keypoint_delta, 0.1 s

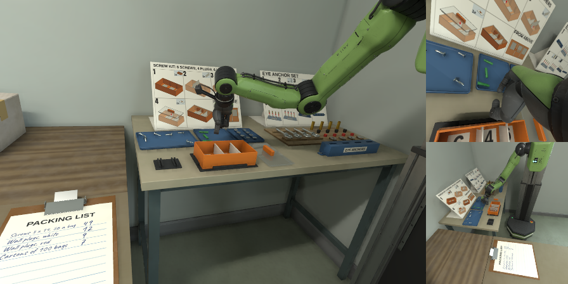R 47 297 819, 0 99 -11, 12 11 99, 9, tips 18 29 107, 18 65 108, 7 43 74, -10 40 66. Base. Camera 1156, 4 37 93, 99 -11 0

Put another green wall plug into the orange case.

R493507523490501501509500505t500499500i500500500m500500500r500500499 B500500500
